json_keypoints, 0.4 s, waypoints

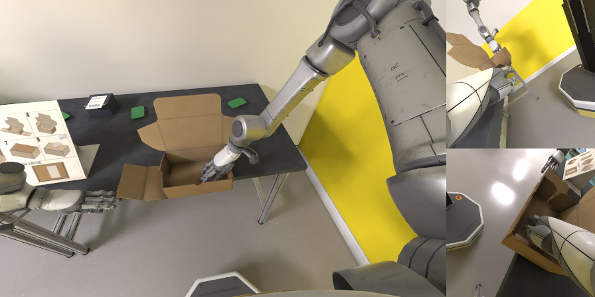R 498 -96 876, 0 -30 -95, 3 95 -30, 38, tips 30 105 101, 29 155 105, 5 164 113, -19 157 105. L 450 415 817, 0 -28 -96, -1 96 -28, 40, tips 30 -104 101, 29 -155 105, 5 -166 110, -19 -157 105. Base. Camera 132 -9 1454, 66 -10 -74, -15 -99 0
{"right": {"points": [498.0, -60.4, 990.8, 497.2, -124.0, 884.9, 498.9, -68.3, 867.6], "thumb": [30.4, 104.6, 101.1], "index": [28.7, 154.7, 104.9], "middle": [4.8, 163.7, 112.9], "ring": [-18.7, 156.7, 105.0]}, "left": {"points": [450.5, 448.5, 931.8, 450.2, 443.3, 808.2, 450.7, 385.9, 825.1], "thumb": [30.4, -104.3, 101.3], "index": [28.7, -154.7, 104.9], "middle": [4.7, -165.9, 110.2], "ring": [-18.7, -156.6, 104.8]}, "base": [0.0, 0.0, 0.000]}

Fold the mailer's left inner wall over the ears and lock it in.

{"right": {"points": [498.4, -58.7, 983.9, 496.6, -120.2, 878.5, 497.9, -79.4, 863.7], "thumb": [30.6, 104.5, 101.2], "index": [28.5, 154.1, 105.5], "middle": [3.8, 156.4, 119.1]}, "left": {"points": [451.1, 391.3, 910.2, 451.2, 386.4, 786.7, 451.7, 328.9, 803.5], "thumb": [30.0, -104.1, 100.9], "index": [28.4, -154.6, 105.0], "middle": [4.8, -165.9, 110.2], "ring": [-18.6, -156.6, 105.6]}, "base": [0.0, -0.1, 0.000]}
